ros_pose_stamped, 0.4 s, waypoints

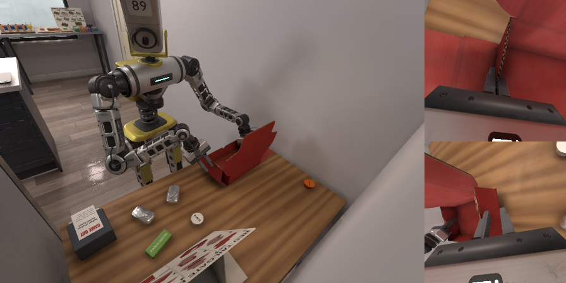R 418 -11 927, 47 32 -82, -11 -90 -41, 22. L 465 318 823, 49 -7 -87, -15 -99 0, 3. Base. Camera 806 -519 1567, -47 63 -61, 76 65 8
right_pose: {position: {x: 0.4176, y: -0.0110, z: 0.9268}, orientation: {x: -0.949, y: 0.105, z: -0.225, w: 0.192}}
right_gripper: {position: 0.0221}
left_pose: {position: {x: 0.4650, y: 0.3178, z: 0.8235}, orientation: {x: 0.963, y: -0.073, z: 0.258, w: 0.018}}
left_gripper: {position: 0.0025}
base: {forward: 0.0000, left: 0.0000, turn_left: 0.000}

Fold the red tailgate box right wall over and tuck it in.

right_pose: {position: {x: 0.4201, y: 0.0048, z: 0.9355}, orientation: {x: -0.956, y: 0.099, z: -0.234, w: 0.148}}
right_gripper: {position: 0.0220}
left_pose: {position: {x: 0.4649, y: 0.3177, z: 0.8185}, orientation: {x: 0.963, y: -0.076, z: 0.259, w: 0.020}}
left_gripper: {position: 0.0000}
base: {forward: -0.0001, left: 0.0000, turn_left: 0.000}
